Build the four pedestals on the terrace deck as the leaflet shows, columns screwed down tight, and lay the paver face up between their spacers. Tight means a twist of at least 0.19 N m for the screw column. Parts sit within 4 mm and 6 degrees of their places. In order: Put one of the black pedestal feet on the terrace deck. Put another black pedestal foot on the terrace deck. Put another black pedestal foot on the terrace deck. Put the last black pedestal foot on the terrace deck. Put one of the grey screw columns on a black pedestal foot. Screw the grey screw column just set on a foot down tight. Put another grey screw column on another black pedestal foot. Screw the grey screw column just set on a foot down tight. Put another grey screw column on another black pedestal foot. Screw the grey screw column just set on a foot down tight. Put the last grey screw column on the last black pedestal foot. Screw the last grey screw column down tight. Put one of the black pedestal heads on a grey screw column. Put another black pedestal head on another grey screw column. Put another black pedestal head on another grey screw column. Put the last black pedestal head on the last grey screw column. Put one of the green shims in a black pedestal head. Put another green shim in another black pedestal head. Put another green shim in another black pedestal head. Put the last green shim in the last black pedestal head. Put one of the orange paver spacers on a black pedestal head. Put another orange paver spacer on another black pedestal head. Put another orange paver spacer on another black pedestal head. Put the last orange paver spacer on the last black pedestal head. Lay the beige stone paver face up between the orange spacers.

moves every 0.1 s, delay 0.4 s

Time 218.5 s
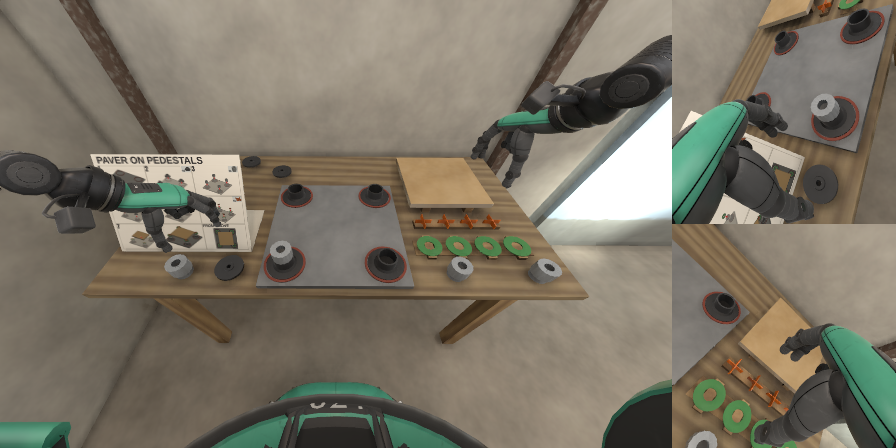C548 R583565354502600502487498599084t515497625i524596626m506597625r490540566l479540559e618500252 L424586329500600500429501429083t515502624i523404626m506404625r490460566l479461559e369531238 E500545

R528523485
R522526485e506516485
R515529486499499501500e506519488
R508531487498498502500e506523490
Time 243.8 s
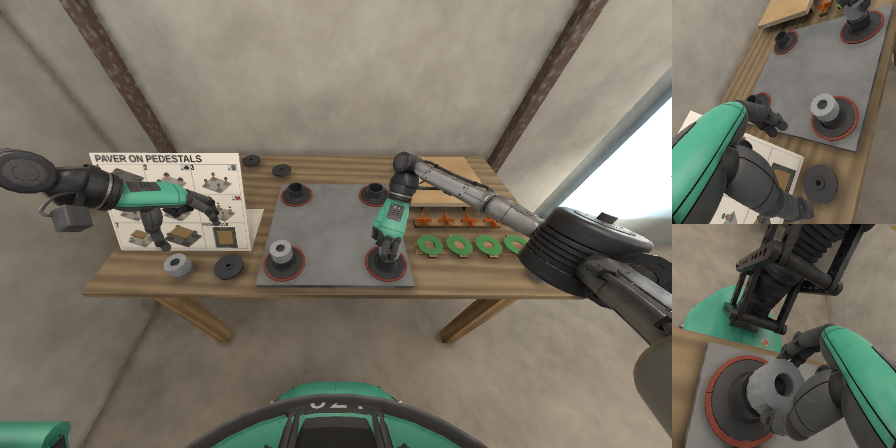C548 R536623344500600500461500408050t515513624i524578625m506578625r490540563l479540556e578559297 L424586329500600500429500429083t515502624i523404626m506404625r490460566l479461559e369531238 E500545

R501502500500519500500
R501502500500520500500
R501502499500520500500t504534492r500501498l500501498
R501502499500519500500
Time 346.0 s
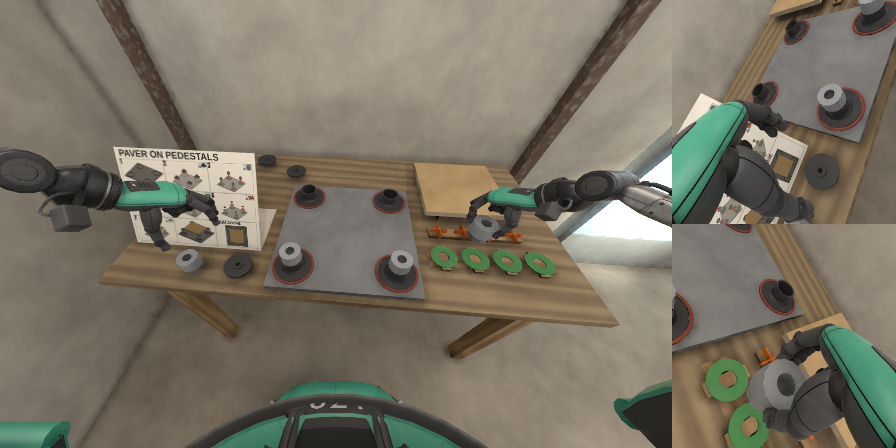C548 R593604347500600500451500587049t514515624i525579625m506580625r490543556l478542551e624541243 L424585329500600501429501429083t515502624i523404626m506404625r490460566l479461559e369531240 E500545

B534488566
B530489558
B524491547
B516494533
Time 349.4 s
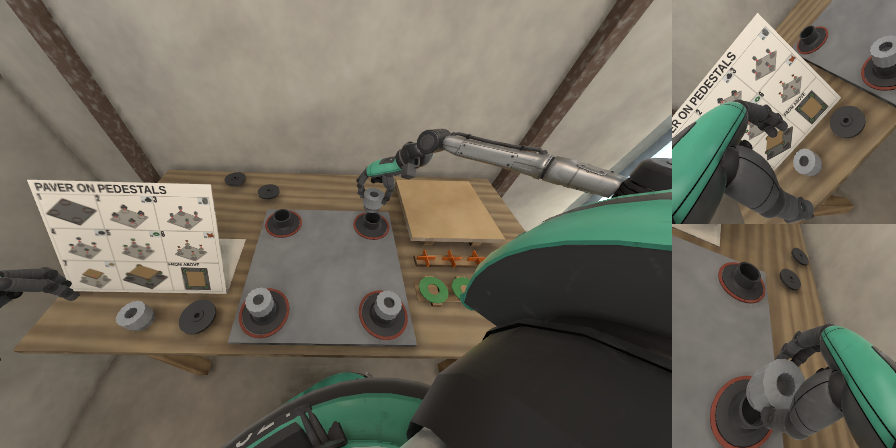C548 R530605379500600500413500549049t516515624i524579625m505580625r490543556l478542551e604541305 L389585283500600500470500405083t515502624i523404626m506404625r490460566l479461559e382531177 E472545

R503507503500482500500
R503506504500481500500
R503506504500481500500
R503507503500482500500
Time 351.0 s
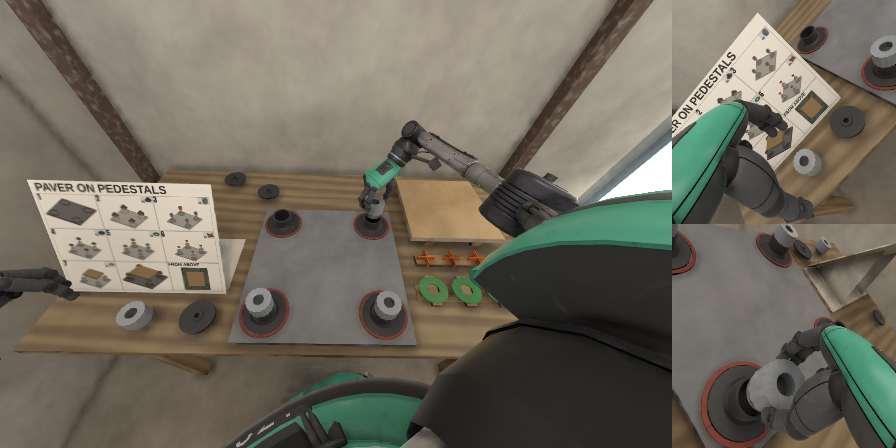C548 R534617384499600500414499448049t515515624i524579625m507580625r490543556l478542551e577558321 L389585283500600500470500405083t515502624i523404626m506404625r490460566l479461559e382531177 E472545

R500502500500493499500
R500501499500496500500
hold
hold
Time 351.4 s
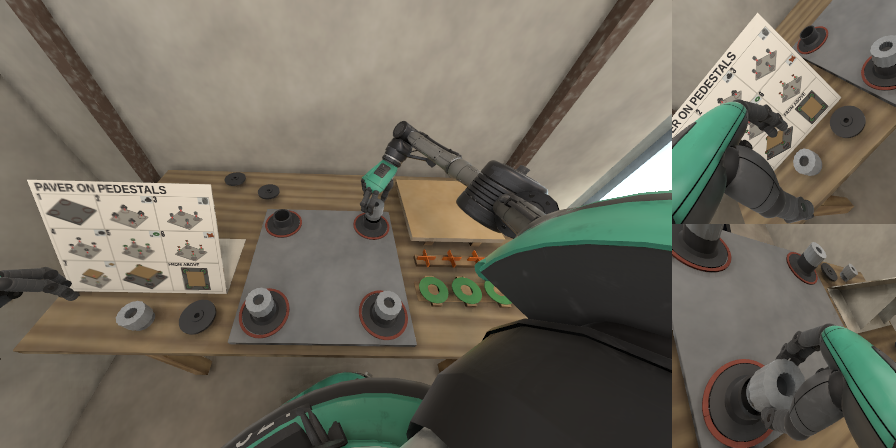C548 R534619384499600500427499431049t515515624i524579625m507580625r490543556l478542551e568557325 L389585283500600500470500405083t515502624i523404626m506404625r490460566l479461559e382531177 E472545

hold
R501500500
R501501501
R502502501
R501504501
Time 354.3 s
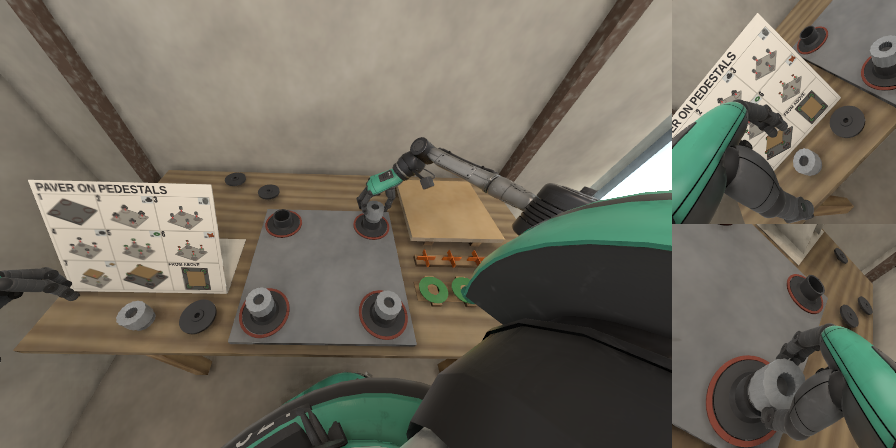C548 R535622384500600500400500498049t516515624i524579625m507580625r490543556l478542551e588559313 L389586283500600501470501405083t515502624i523404626m506404625r490460566l479461559e382531178 E472545

R502503500500519500500
R501503500500520500500e511487495
R501503500499520500500
R501503500499519500500
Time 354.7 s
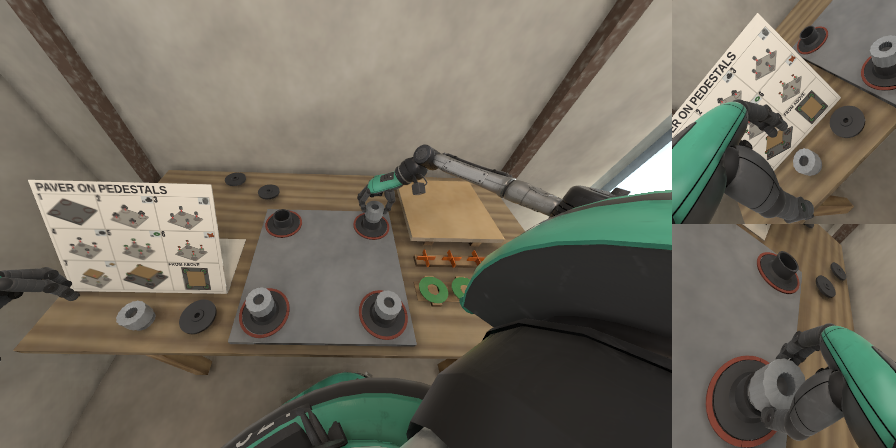C548 R534622384500600500404500527049t516515624i524579625m507580625r490543556l478542551e595556309 L389586283500600501470501405083t515502624i523404626m506404625r490460566l479461559e382531178 E472545

R501503499500519500500
R501503499500520500500
R502503499500520500500
R502503499500519499500
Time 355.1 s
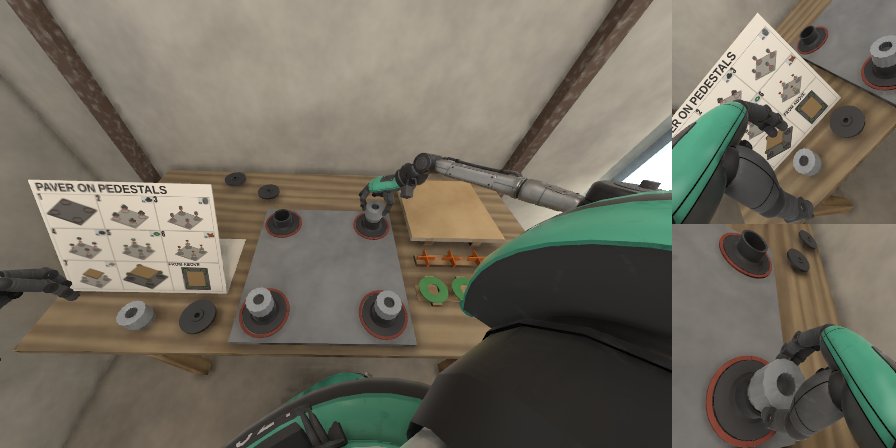C548 R534622384499600500415500552049t516515624i524579625m507580625r490543556l478542551e600551307 L389585283500600500470501405083t515502624i523404626m506404625r490460566l479461559e382531178 E472545

R501503499499519499500
R501503499499520500500
R501503499500520500500
R501503499500520500500
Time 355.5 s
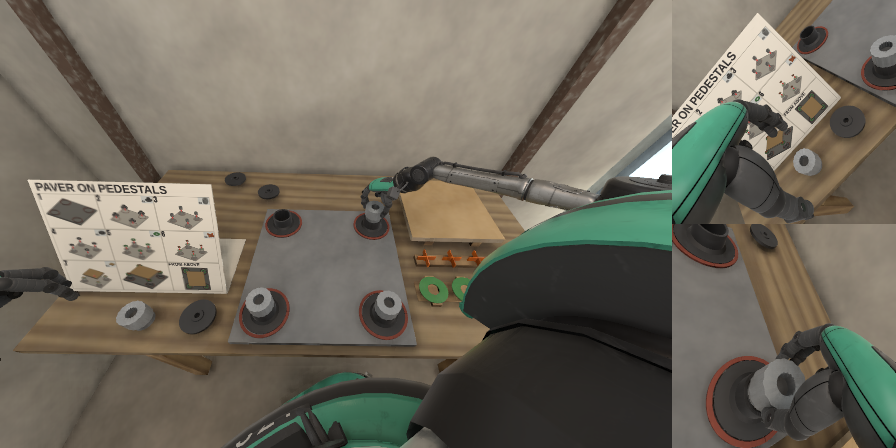C548 R534622384499600501433499574049t516515624i524579625m507580625r490543556l478542551e602548305 L389585283500600500470501405083t515502624i523404626m506404625r490460566l479461559e383531177 E472545

R501503498500520500500
R501503498499520499500
R501503499499519499500
R501503499500519500500
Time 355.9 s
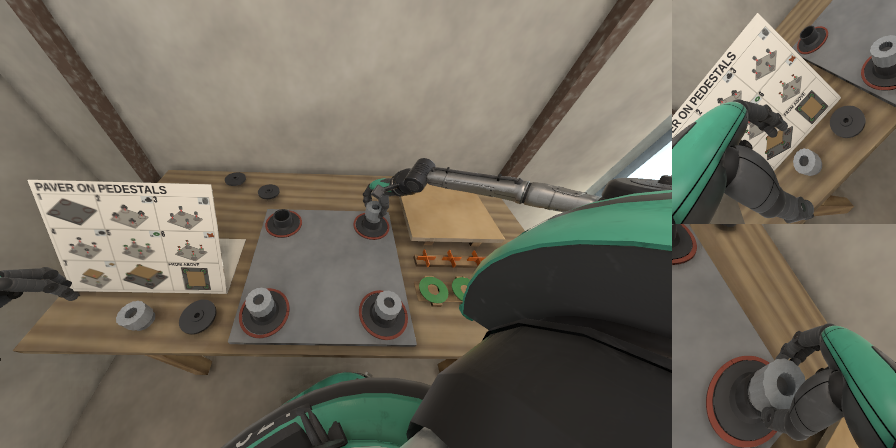C548 R534622384499600501456499590049t516515624i524579625m507580625r490543556l478542551e602548304 L389585283500600500470501405083t515502624i523404626m506404625r490460566l479461559e382531177 E472545

R501503499500520500500
R501503499499520499500
R501503499499520499500
R501503499500520500500t504534491m498482496
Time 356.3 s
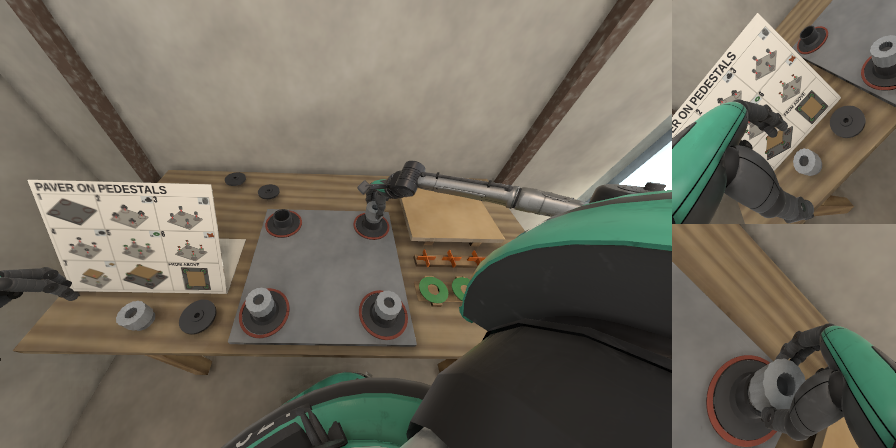C548 R534623384500600501483499598049t516515624i524579625m507580625r490543556l478542551e601551305 L389585283500600500470501405083t515502624i523404626m506404625r490460566l479461559e382531177 E472545

R501503498500520500500
R501503498499520499500
R500503498499519499500
R500503498499519500500e486511506
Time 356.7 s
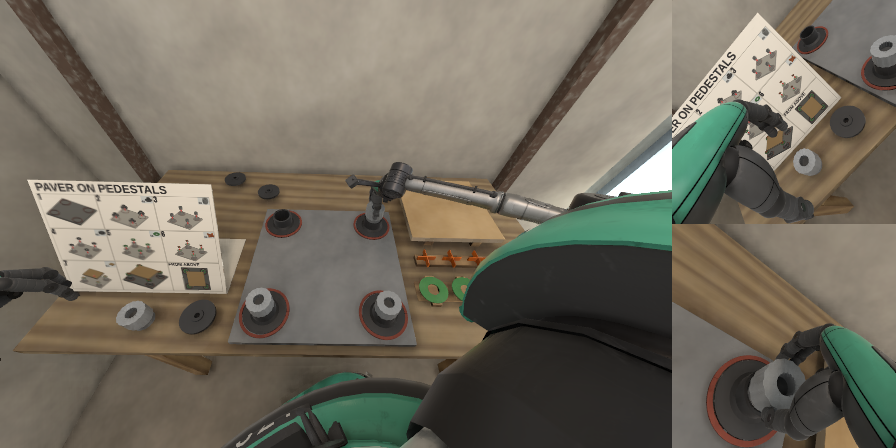C548 R534623384500600501511499599049t516515624i524579625m507580625r490543556l478542551e598556306 L389585283500600500470500405083t515502624i523404626m506404625r490460566l479461559e382531177 E472545

R500503498499520500500
R500503498499520500500
R500503498500520500500
R500503498500519499500t501533491m500483496
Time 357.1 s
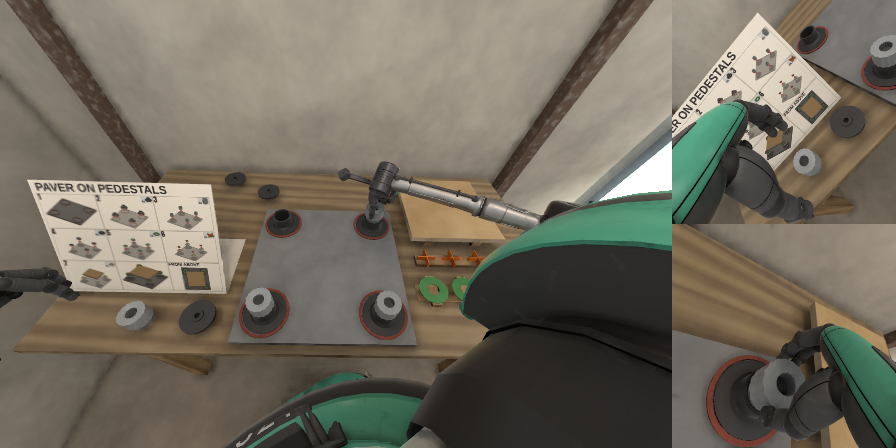C548 R534623384500600501538499592049t517515624i524579625m505580625r490543556l478542551e593562308 L389585283500600500470500405083t515502624i523404626m506404625r490460566l479461559e382531177 E472545

R500504498499519499500
R500504499499520500500
R500503498499520500500
R500503498499519500500
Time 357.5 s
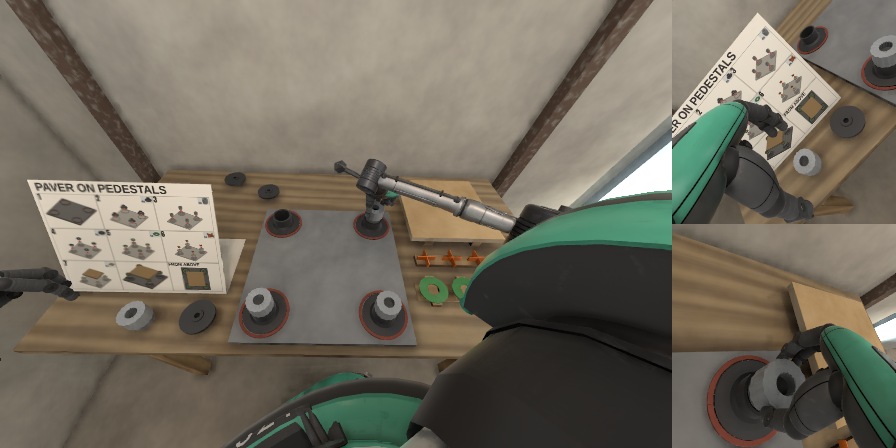C548 R534623384500600501563499578049t517515624i524579625m505580625r490543556l478542551e586566310 L389585283500600500470500405083t515502624i523404626m506404625r490460566l479461559e382531177 E472545

R500504498499518500500t500533491
R500503498499515500500e486503505
R499503498499512500500
R499503498499508500500
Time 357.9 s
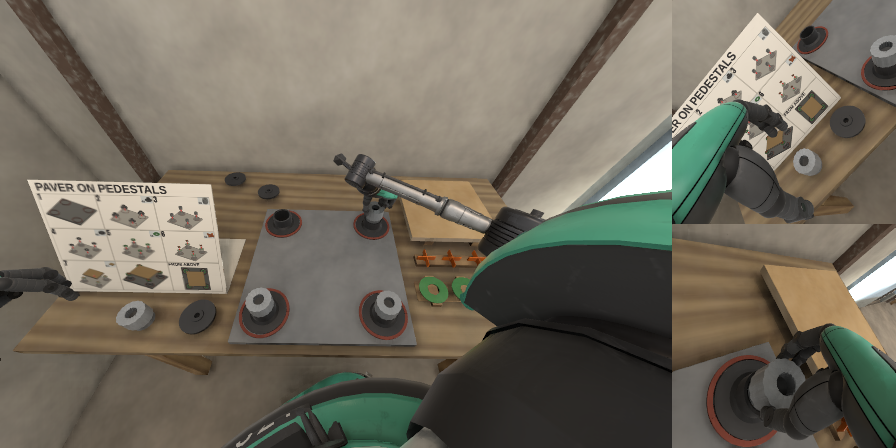C548 R534623384500600501582499557049t517515624i524579625m505580625r490543556l478542551e579570312 L389585283500600500470500405083t515502624i523404626m506404625r490460566l479461559e382531177 E472545

R499503497499504500500
hold
hold
R500502498t499517497i499491499m500491498
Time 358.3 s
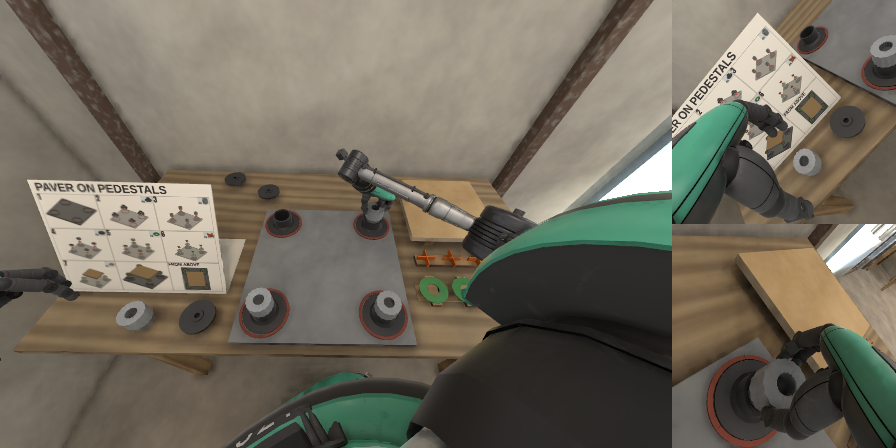C548 R534623384500600501592500539049t516515624i524579625m505580625r490543556l478542551e573572314 L389585283500600500470500405083t515502624i523404626m506404625r490460566l479461559e382531177 E472545

R500501498t500501500i500499500m500499500
Rt500499500i500501500m500501500
Rt500499500i500501500m500501500
Rt500499500i500502500m500502500
R500500499t500498500i500502500m500502500
Rt499490500i499508500m500508500r500498503l501498502
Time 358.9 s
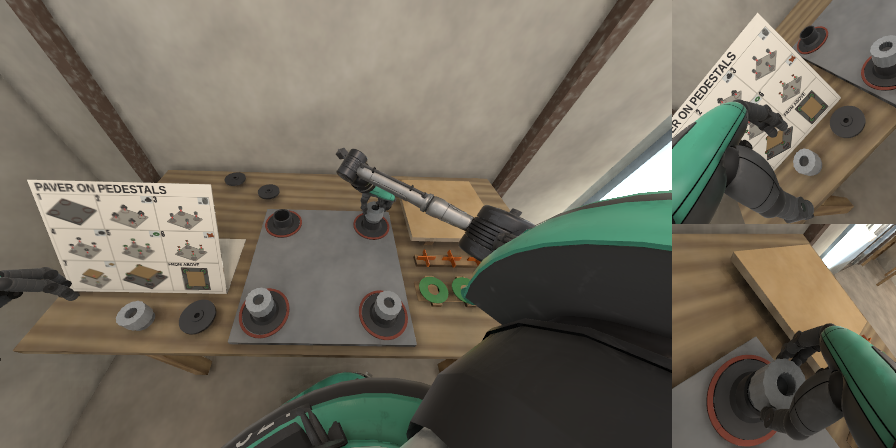C548 R534623384500600500593500538051t516514624i524580625m505581625r490543556l478542551e571572315 L389585283500600500470500405083t515502624i523404626m506404625r490460566l479461559e382531177 E472545

R501499500t499487500i499514500m501512500r500499503l500499503
Rt499490500i499510500m501509500r500498506l501498506
Rt499496500i500503500m501502500r500500504l500499504
Ri500498500m500499500r500500502
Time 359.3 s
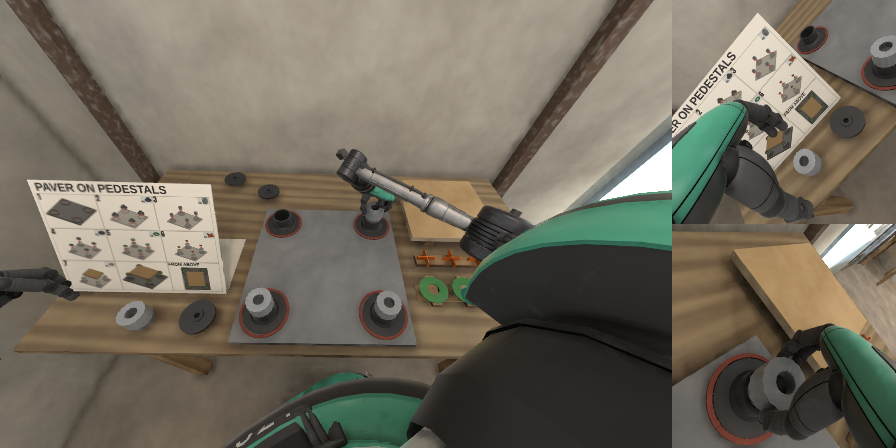C548 R534623384500600500593500538056t517512624i525583625m505583625r490543556l478542551e571572315 L389585283500600500470500405083t515502624i523404626m506404625r490460566l479461559e382531177 E472545

Rr500500502l500500502
Rr500500502
R500499500500497500500t500501500
R501499500500492500500r500500502l501500501
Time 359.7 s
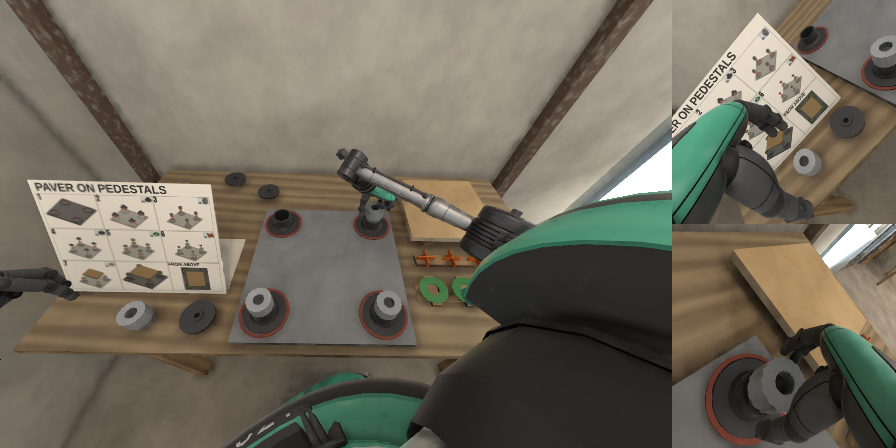C548 R534623384500600500593500538078t516500624i524594625m506594625r490541562l478540556e572572315 L389585283500600500470500405083t515502624i523404626m506404625r490460566l479461559e382531177 E472545

R501500500500484500500
R500500500500478500500l500500501
R500499500500473500500r500499501
R500499500500470501500
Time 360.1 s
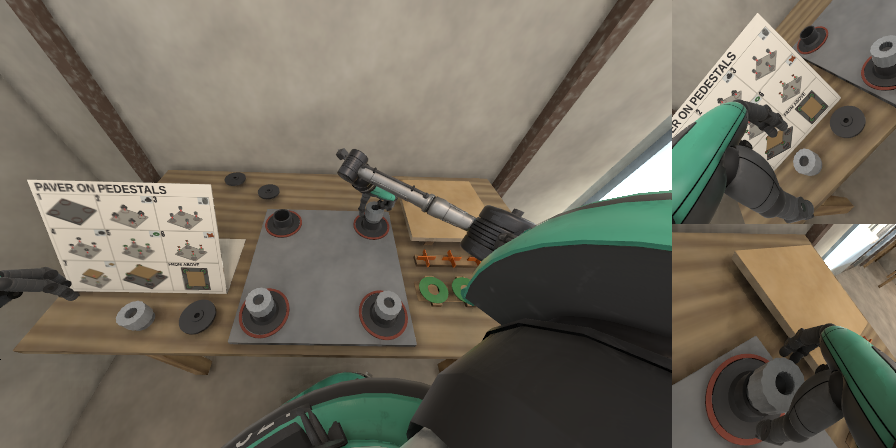C548 R534623384500600500591500540077t515501624i524593625m506593625r490541564l478540558e572572315 L389585283500600500470500405083t515502624i523404626m506404625r490460566l479461559e382531177 E472545

R501500499500469501500
R501500499500468500500e529479492
R500499500500468500500
R500499500500468501500
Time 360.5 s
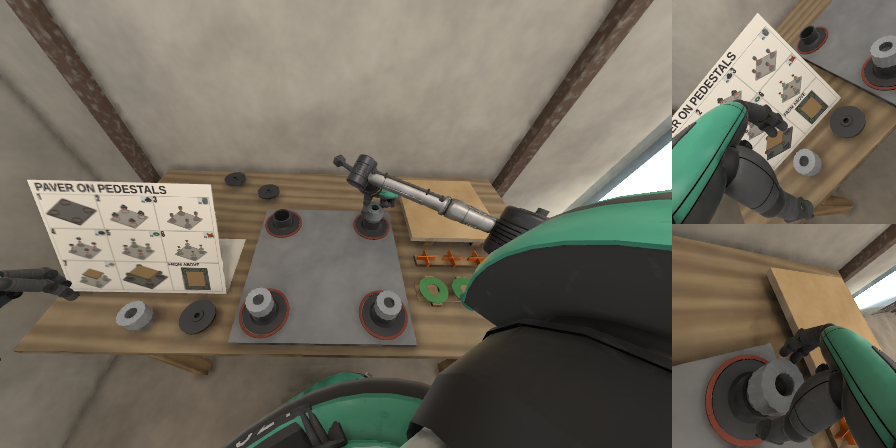C548 R534623384501600500572500569076t515501624i524593625m506593625r490541565l478540559e580569312 L389585283500600500470500405083t515502624i523404626m506404625r490460566l479461559e382531177 E472545

R500500500500468501500
R500500500500468501500
R500499500500468501500
R500499500500469501500
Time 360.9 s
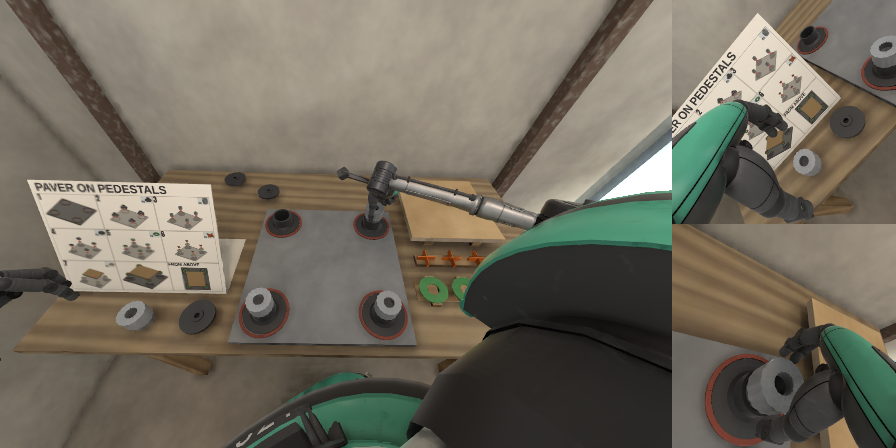C548 R534623384501600500533500594076t515501624i524593625m506593625r490540566l478540559e592562309 L389585283500600500470501405083t515502624i523404626m506404625r490460566l479461559e382531177 E472545

R501500500500469501500
R501500500500468501500
R501500500500468501500
R501499501500468501500
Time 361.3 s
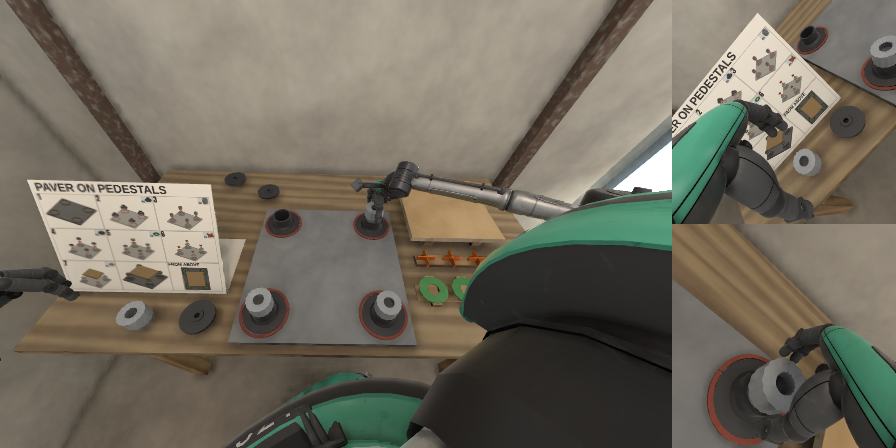C548 R534623384501600500486500599076t515501624i524593625m506593625r490540566l478540559e599553305 L389585283500600500470500405083t515502624i523404626m506404625r490460566l479461559e382531177 E472545

R501499502500469500500
R500499501500469500500
R499499500500468501500
R499500500500467501500
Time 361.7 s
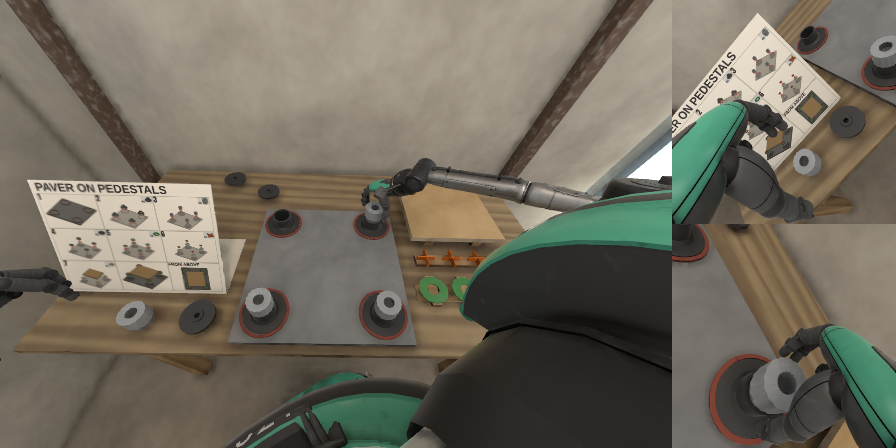C548 R534623383500600500443500582076t515501624i524593625m506593625r490540566l478540559e602548304 L389585283500600500470500405083t515502624i523404626m506404625r490460566l479461559e382531177 E472545

R500500500500467501500
R500500500500468500500
R500500500500468500500
R500500501500468500500
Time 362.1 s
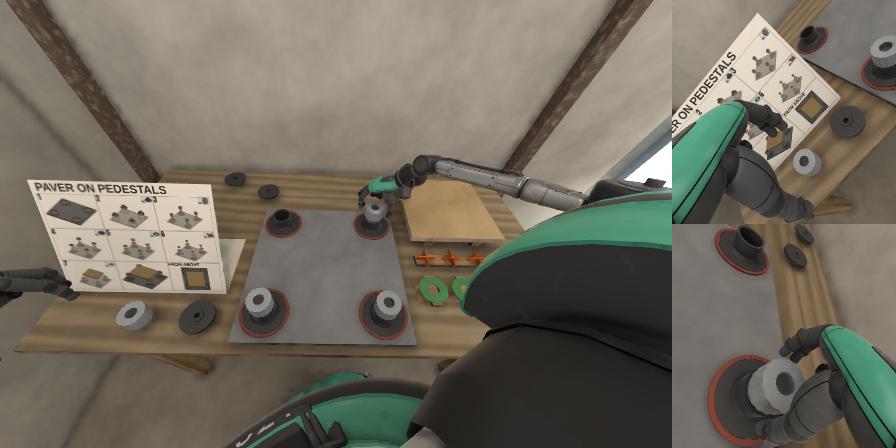C548 R534623383500600500412500547076t515501624i524593625m506593625r490540566l478540559e600550306 L389585283500600500470500405083t515502624i523404626m506404625r490460566l479461559e382531177 E472545

R500499501500468500500
R500500500500468499500
R500500500500468499500
R500500500500468499500
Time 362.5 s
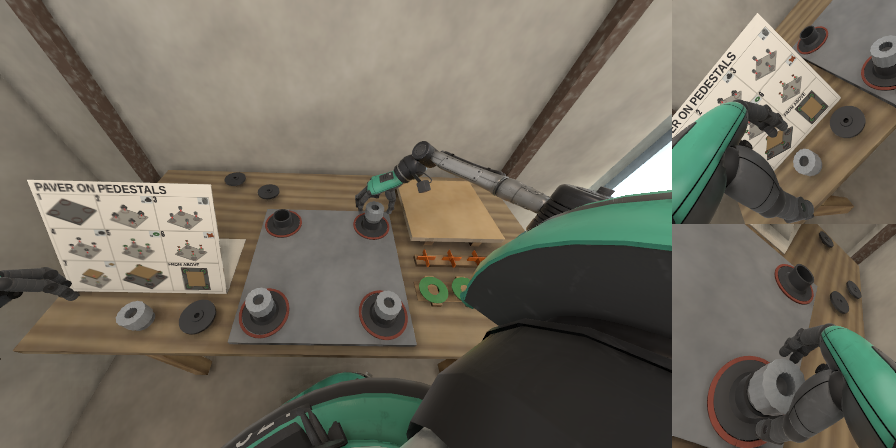C548 R534623383499600500400499502076t515501624i524593625m506593625r490540566l478540559e592557311 L389585283500600500470500405083t515502624i523404626m506404625r490460566l479461559e382531177 E472545

R500500500500471499500
R501500500500475499500
R501500500500482499500
R501500501500488499500
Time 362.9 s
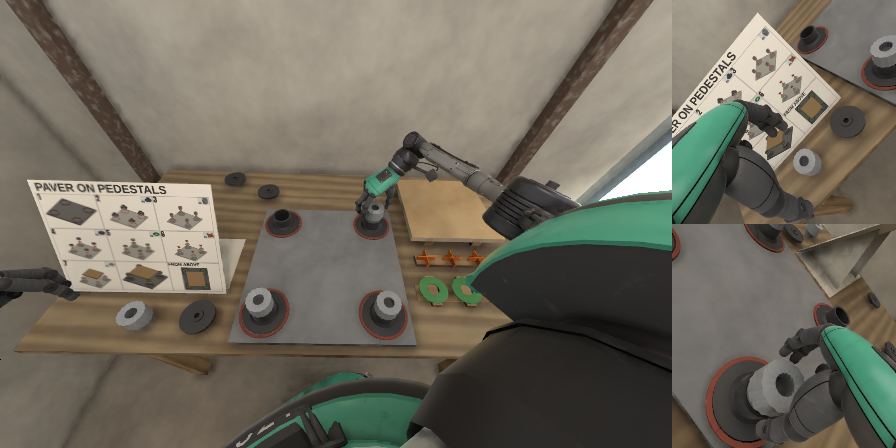C548 R534623384499600500410499456076t515501624i524593625m506593625r490540566l478540559e579560319 L389585283500600500470500405083t515502624i523404626m506404625r490460566l479461559e382531177 E472545

hold
R500500500500498499500
hold
hold
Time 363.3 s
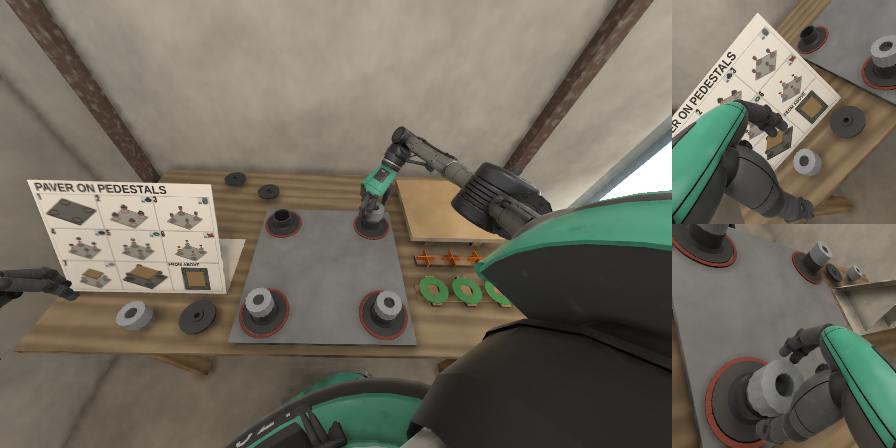C548 R534623383499600500429499429076t515501624i524593625m506593625r490540566l478540559e566558325 L389585283500600500470500405083t515502624i523404626m506404625r490460566l479461559e382531177 E472545

hold
hold
R501500500
hold
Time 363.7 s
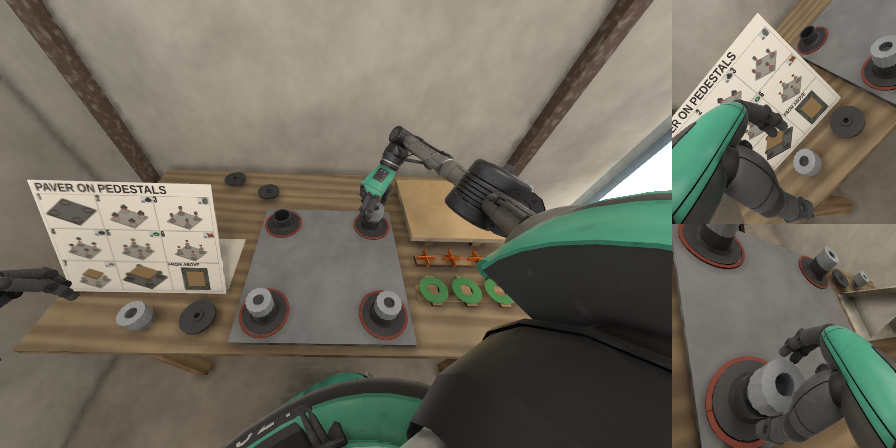C548 R534623384500600500432500427076t515501624i524593625m506593625r490540566l478540559e563557326 L389585283500600500470500405083t515502624i523404626m506404625r490460566l479461559e382531177 E472545

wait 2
Rt500505500i500495500m500495500
hold
Ri500495500m500495500
R500500500t499504500i500495500m500495500
Rt499504500i500495500m500495500
Rt500504500i500495500m500495500
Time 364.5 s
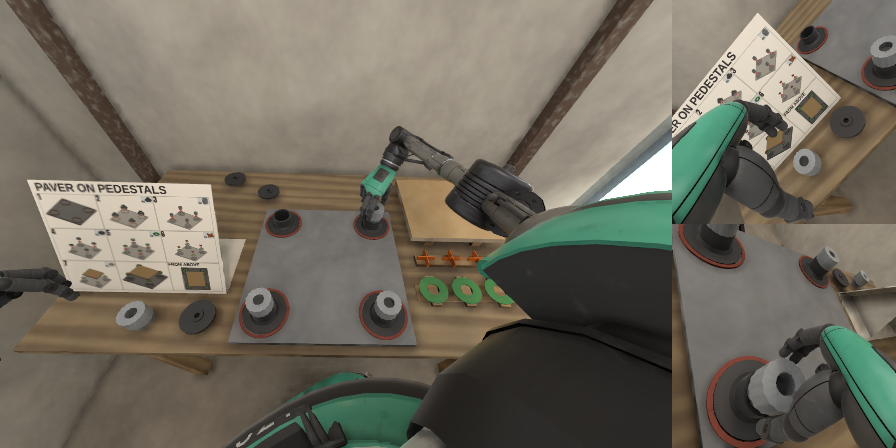C548 R535623384500600500432500427071t516504624i524590625m506590625r490540566l478540559e563557326 L389585283500600500470500405083t515502624i523404626m506404625r490460566l479461559e382531177 E472545

Rt500504500i500495500m500495500
Rt500504500i500495500m500495500
Rt500504500i500495500m500495500
Rt500501500i500499500m500499500
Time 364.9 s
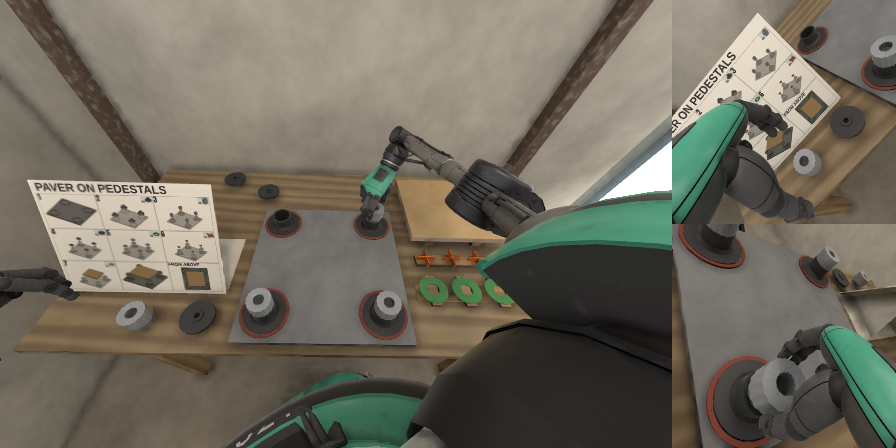C548 R535623384500600500432500427060t515509624i524584625m506584625r490540566l478540559e563557326 L389585283500600500470500405083t515502624i523404626m506404625r490460566l479461559e382531177 E472545

Rt501513499i499495500m500495499r500500499l501500499
Rt502526496i499489499m500489497r500500497l501500497
Rt502534492i499484497m500484495
Rr500500497
Rt502534492i498482497m500482495r500500497l500500498
Rl500500498
Rr500500497l500501498
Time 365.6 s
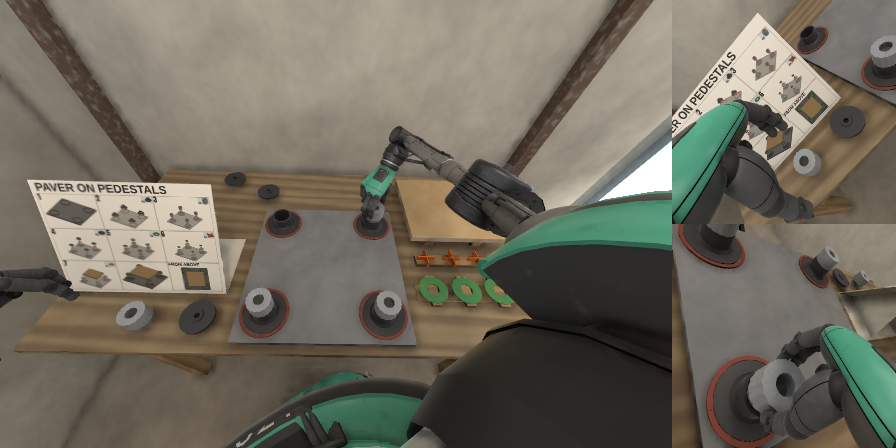C548 R535623384500600500432500427051t515513624i524579626m506579625r490540565l479540558e563557326 L389585283500600500470500405083t515502624i523404626m506404625r490460566l479461559e382531177 E472545

Rr500501497l500501498
hold
R500500500500502500500r500501498l500501498
R500501500500504500500
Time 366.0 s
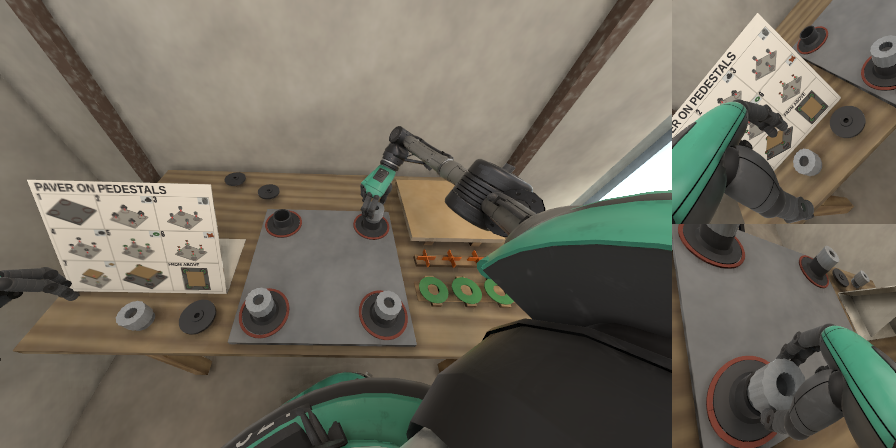C548 R535623384500600500432500427050t515514625i524578625m506579625r490540561l479540555e563557326 L389585283500600500470500405083t515502624i523404626m506404625r490460566l479461559e382531177 E472545

R500502500500508500500
R500503499500511500500r500501499l500501499
R500503499500515500500e521503492
R500503499500518500500
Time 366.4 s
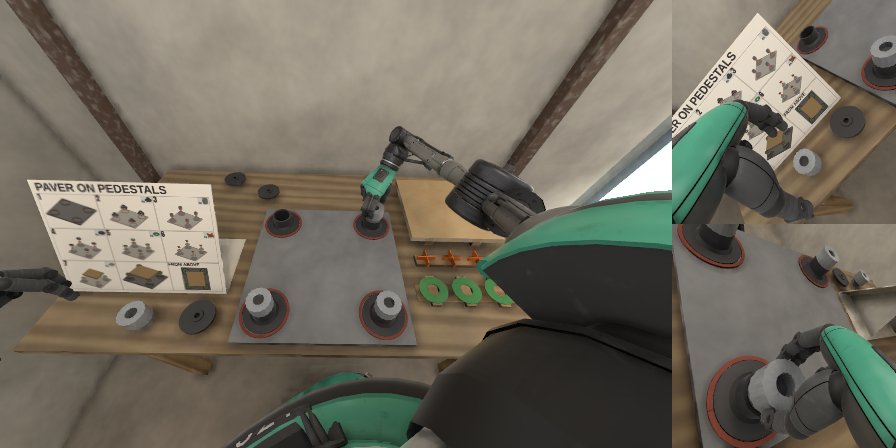C548 R535623384500600500431500428050t515514625i524578626m506579625r490541558l478541553e564557326 L389585283500600500470500405083t515502624i523404626m506404625r490460566l479461559e382531177 E472545

R500503499500519500500t504534491r500501499
R501503499500519500500
R501503500500519500500
R501502500500519500500
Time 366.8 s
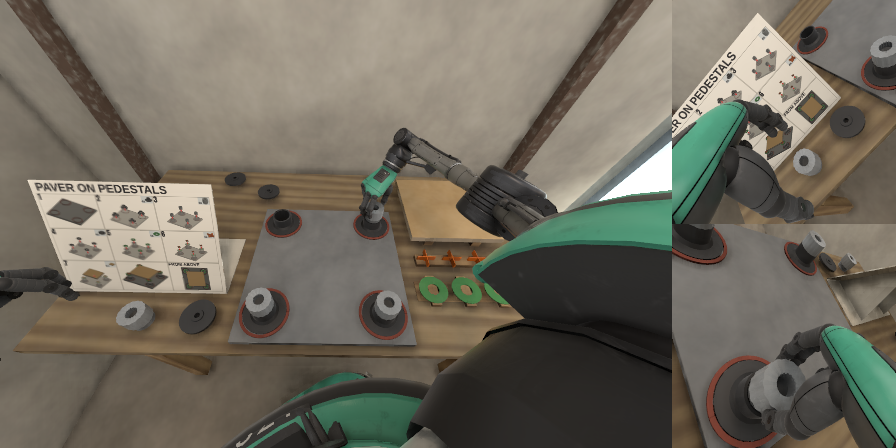C548 R534623384500600500421500439050t514513624i524578626m506579625r490542557l478542551e569559324 L389585283500600501470501405083t515502624i523404626m506404625r490460566l479461559e382531177 E472545

R501502500500520500500
R501503500500520500500
R501502500500520500500
R501502500500519500500
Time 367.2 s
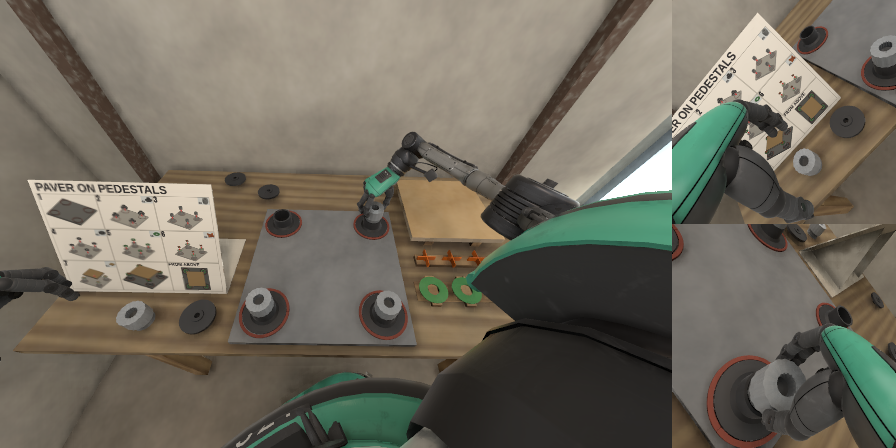C548 R534623384500600500407500463050t514514624i524578626m506579625r490543556l478542551e579560319 L389586283500600500470501405083t515502624i523404626m506404625r490460566l479461559e382531177 E472545

R501503500500519500500t505534491e518492490
R501503500500520500500
R501502500500520500500
R501502499500519500500
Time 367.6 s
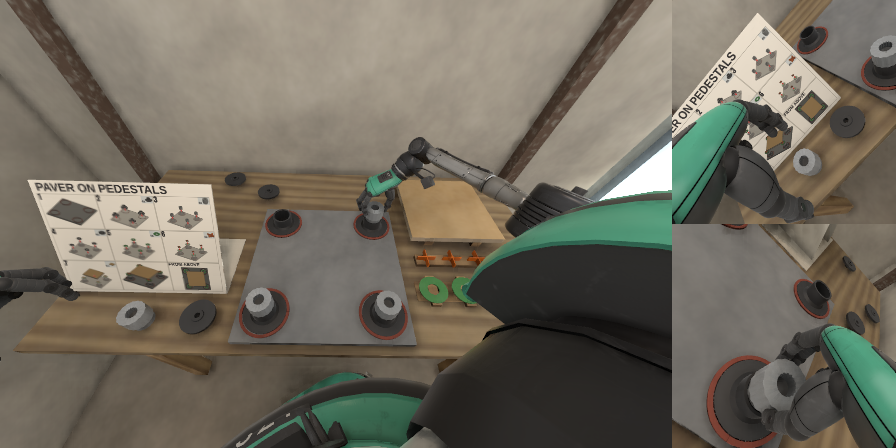C548 R534623384500600500400500491050t514514624i524578626m506579625r490543556l478542551e587559314 L389585283500600500470501405083t515502624i523404626m506404625r490460566l479461559e382531177 E472545

R501503499500519500500
R501503500500519500500
R501503500500520500500
R501503500500520500500
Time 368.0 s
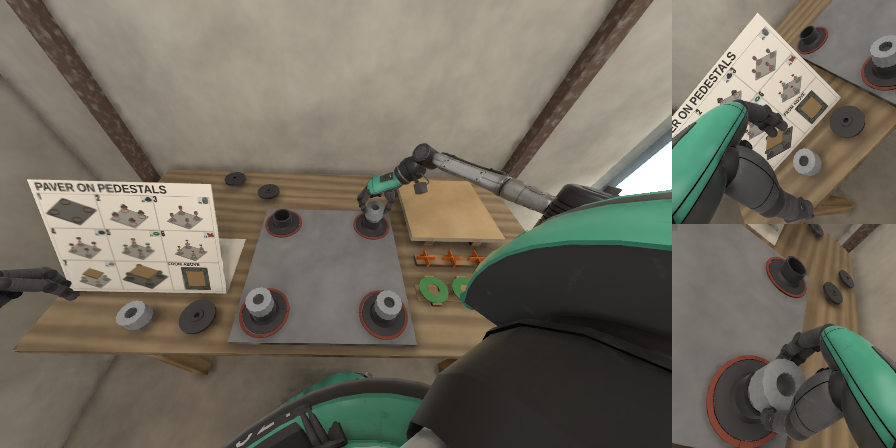C548 R534623384500600500402500520050t516514624i524578626m506579625r490543556l478542551e594556310 L389585283500600500470501405083t515502624i523404626m506404625r490460566l479461559e382531177 E472545

R501503500500519500500
R501503499500519499500
R501503499499519499500
R501503500499520500500
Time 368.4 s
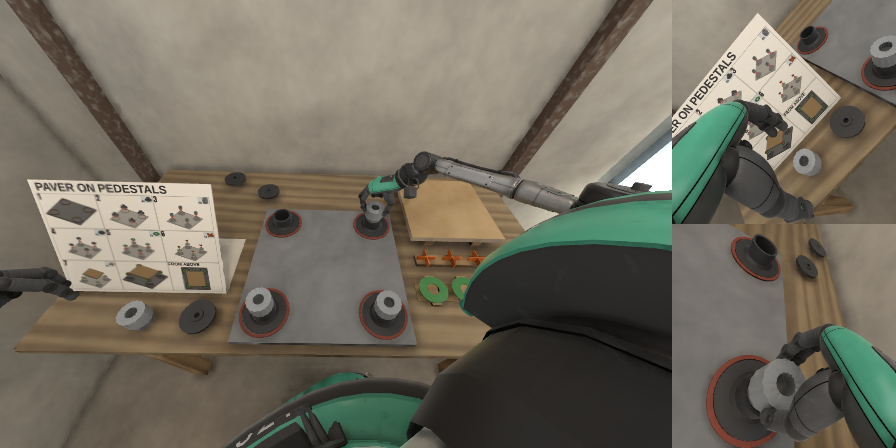C548 R534623384499600500411499546050t516514624i524578626m506579625r490543556l478542551e599552307 L389585283500600501470501405083t515502624i523404626m506404625r490460566l479461559e382531177 E472545

R501503499500520500500
R501502499500519500500
R501503499500519499500t502533492i498482496
R501503499500520499500
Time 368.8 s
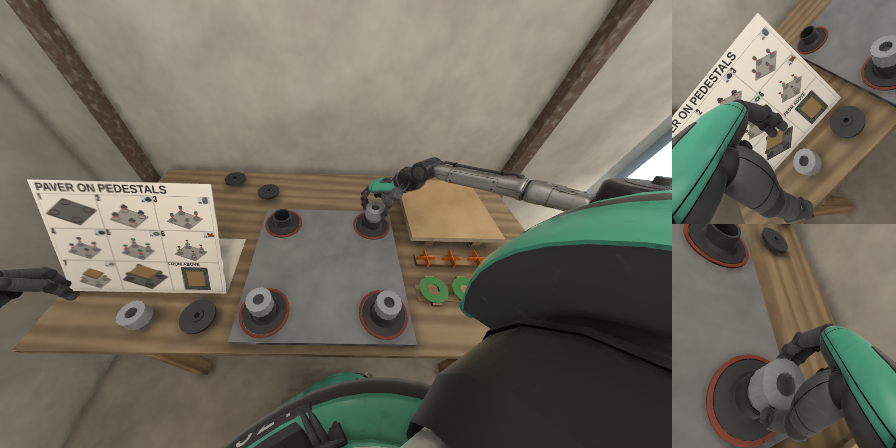C548 R534623384500600500427500569050t516514624i524578626m506579625r490543556l478542551e602548305 L389585283500600500470501405083t515502624i523404626m506404625r490460566l479461559e382531177 E472545

R501503499500520500500
R501503499499520500500
R501503499499520499500
R500503499500519499500
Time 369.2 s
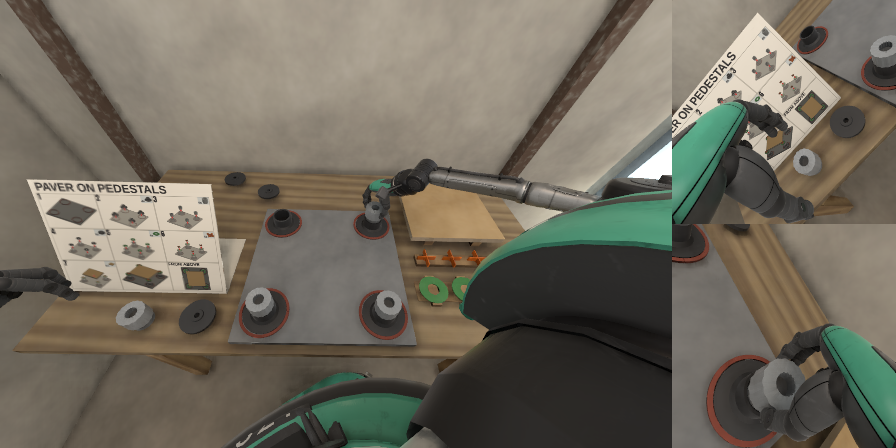C548 R534623384499600501449499586050t516514624i524578626m506579625r490543556l478542551e602548304 L389585283500600500470500405083t515502624i523404626m506404625r490460566l479461559e382531177 E472545

R500502499500519499500
R501502499499520500500
R501503499499520500500
R500503499500520499500e490510505
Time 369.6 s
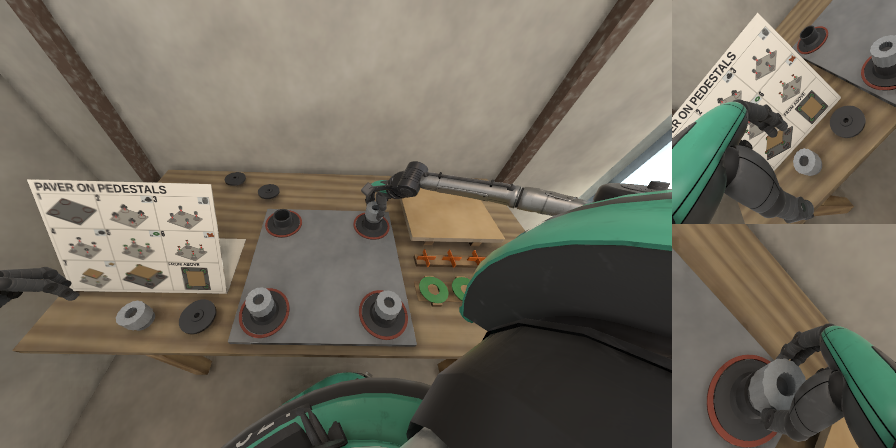C548 R534623384499600500476500597050t516514624i524578625m506579625r490543556l478542551e601551305 L389585283500600500470500405083t515502624i523404626m506404625r490460566l479461559e382531177 E472545

R500502499500520499500
R500502499499519500500
R500503499499519500500
R500503499500520500500
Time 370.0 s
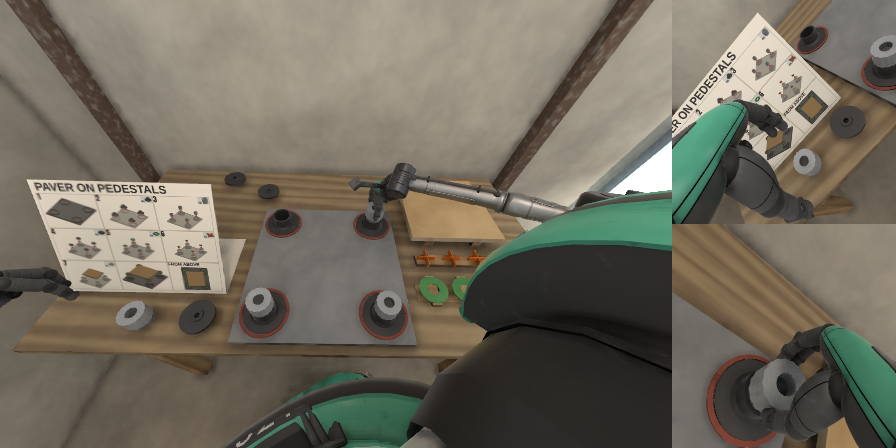C548 R534623384499600500504500600050t516514624i524578625m506579625r490543556l478542551e598555306 L389585283500600500470500405083t515502624i523404626m506404625r490460566l479461559e382531177 E472545

R500503498500520499500
R500503498499519499500
R500503498499519500500
R500503499499520500500
